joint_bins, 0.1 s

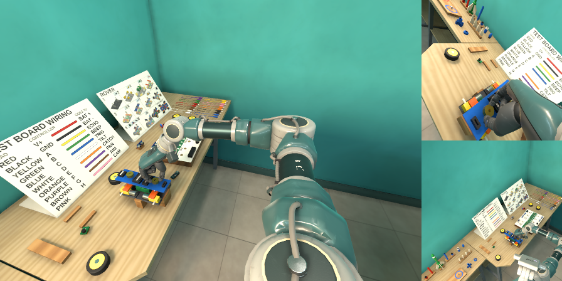R joints 70 75 -78 96 102 -51 -31, 529 -312 877, -1 0 -100, 71 71 -1, 9, tips 14 29 124, 15 64 125, 7 44 65, -10 40 58, -21 41 52. Torso joints 646. Base. Head -53 37. Camera 105 -75 1382, 48 -64 -60, -80 -60 0

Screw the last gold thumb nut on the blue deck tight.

128 130 126 139 96 131 179 0 128 128 128 128 128 128 128 128 127 128 128 127 128 128 128 128 128 128 128 128 128
